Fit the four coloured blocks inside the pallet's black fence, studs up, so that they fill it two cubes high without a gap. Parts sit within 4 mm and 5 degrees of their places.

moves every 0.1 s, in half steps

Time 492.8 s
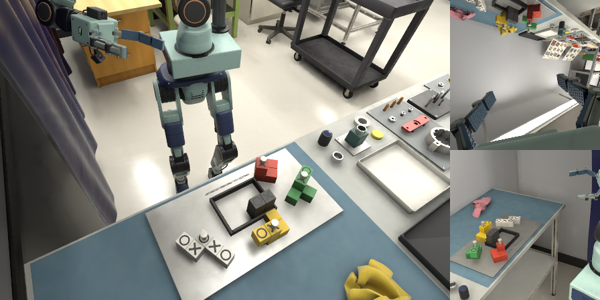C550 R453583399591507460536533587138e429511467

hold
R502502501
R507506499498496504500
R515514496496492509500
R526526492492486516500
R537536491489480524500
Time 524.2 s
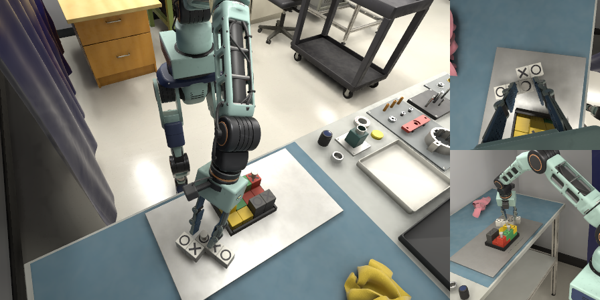C550 R492651313478593470419500558042e498541409

R499500502500500500460
R500500500500500500460
R501500498500500500460
R500500500500500500467
hold
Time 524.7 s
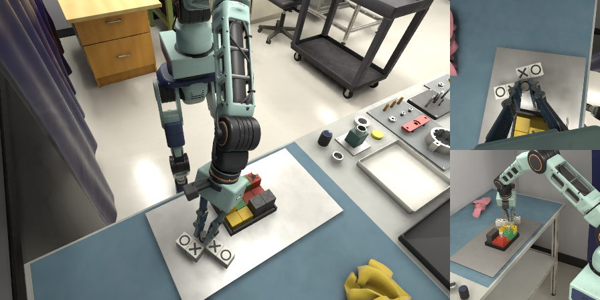C550 R491651314478593470419500558018e498541409

hold
hold
hold
hold
hold
R500482500
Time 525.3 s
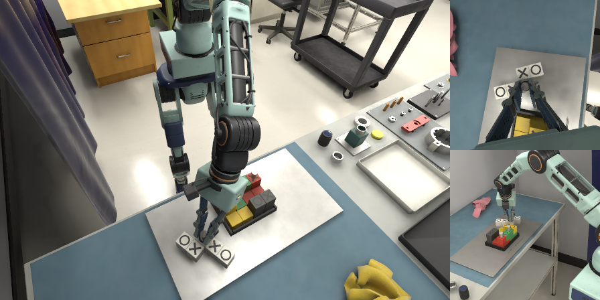C550 R491651314478593470419500558017e498541409

R500462500
R501436498
R500418500498498499500
R504406502498486499500
R507406508500472500500
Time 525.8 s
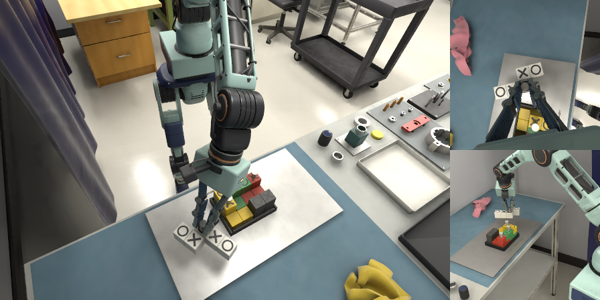C550 R492634314480593469416500555017e495533415

R514414513500460500500
R518430522499452502500
R529448533499448502500
R539462545500448500500
R542478551500448500500
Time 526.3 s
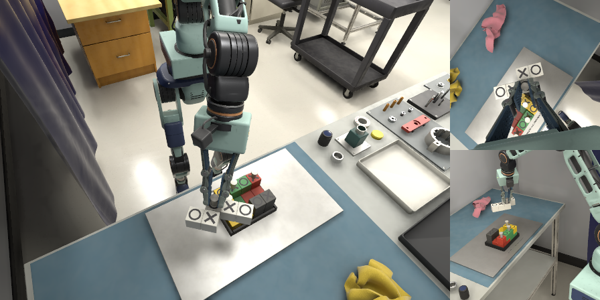C550 R498617321495593462401500513017e485519426

R545490554500448500500
R545502554501448498500
R544510552501448498500
R537526544500452500500
R530540536500456500500
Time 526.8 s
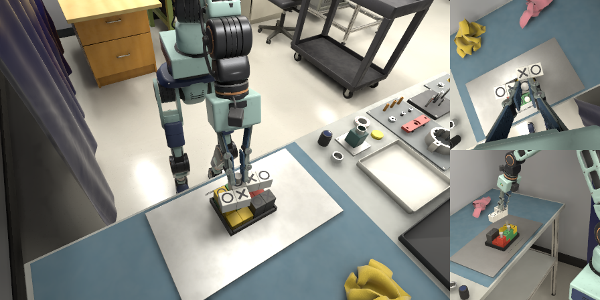C550 R510619335513592464407499464017e477513433

R518546522500466500500
R508548511500478500500
R503540504501488498500
R499528502e486512482
R499512502e493506492
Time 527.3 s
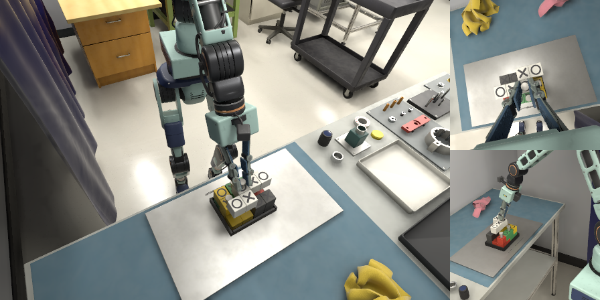C550 R513631338520592468415500447017e472516428

Re499502497
hold
hold
R500498500500500500500
R500502500
R500508500
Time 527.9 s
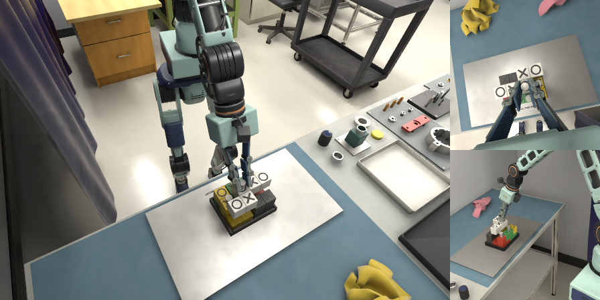C550 R513631338520593468415500447017e473517427

R499510502500500500500
R499508502
R500506500
R500508500
R500508500
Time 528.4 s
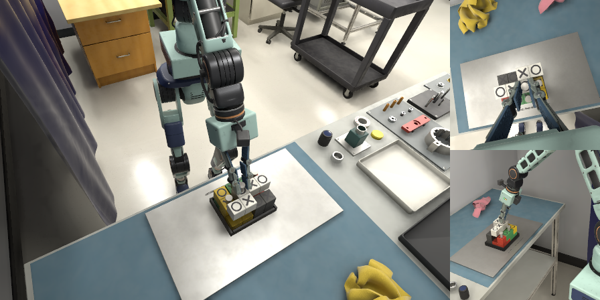C550 R513634338520593468415500447017e473518426

R500508500
R500508500500500500500
R500510500
R500510500
R499508502
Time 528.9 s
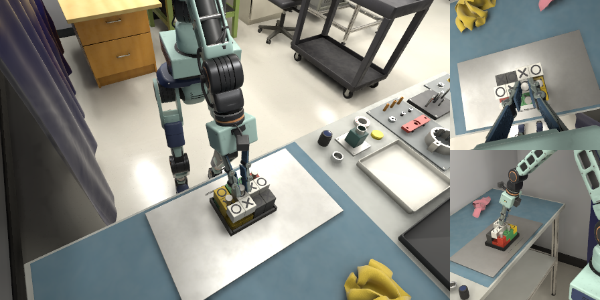C550 R513637338520593468415500447017e473519425

R499508502
R500508500
R500508500
R500508500
R502508501
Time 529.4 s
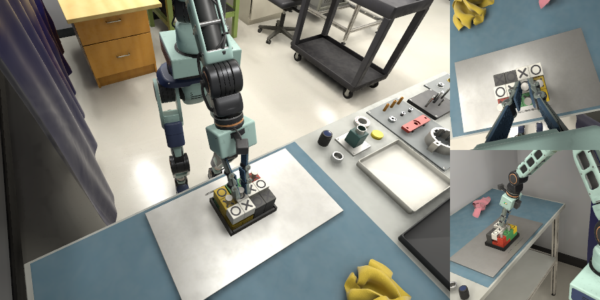C550 R513640338520593468415500447017e474520423

R502510501
R500510500
R500508500
R500506500
R499506502500500500500
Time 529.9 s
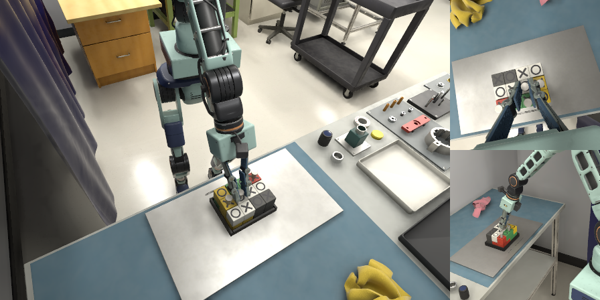C550 R513643338519593468415500447017e474521422

hold
hold
R500498500
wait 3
R500500500500500500510
R500500500500500500507
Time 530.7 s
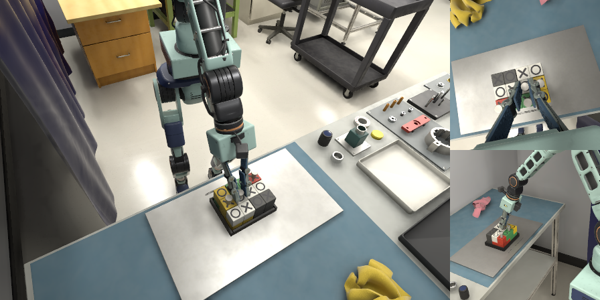C550 R513643338519593468415500447019e474521422

hold
hold
R498496499
R498482499
R498462499
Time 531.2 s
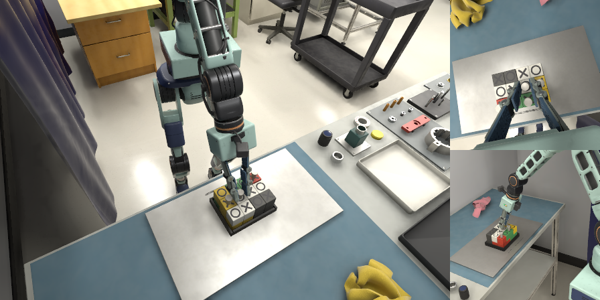C550 R513641338519593468415500447024e474521423

R501438503
R498422508
R493410523
R489416537
R488430545
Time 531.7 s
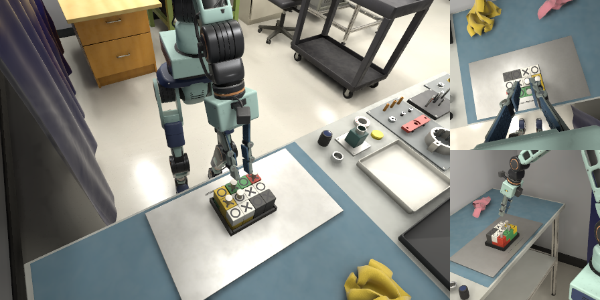C550 R511621343519593468415499447024e472511436

R489450543
R492468532
R496484518
R498494508
hold
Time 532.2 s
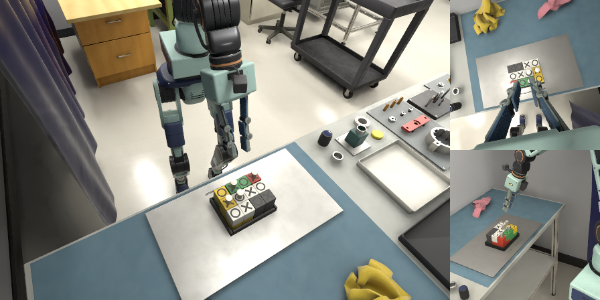C550 R510613351519593468415499447024e471506446

hold
hold
hold
hold
hold
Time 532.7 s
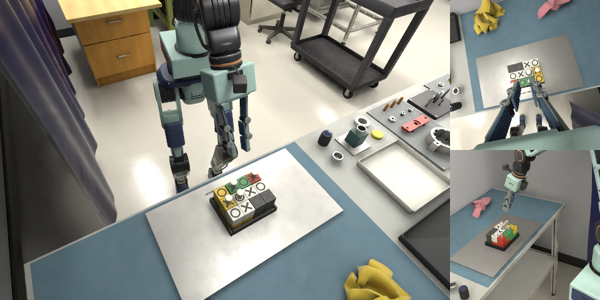C550 R509613351519593468415500447024e471506446

hold
hold
hold
hold
hold
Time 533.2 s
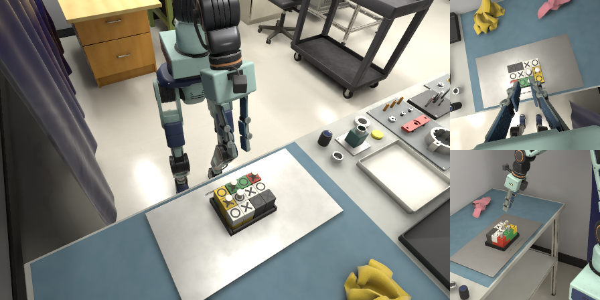C550 R509613351519593468415500447024e471506446

done
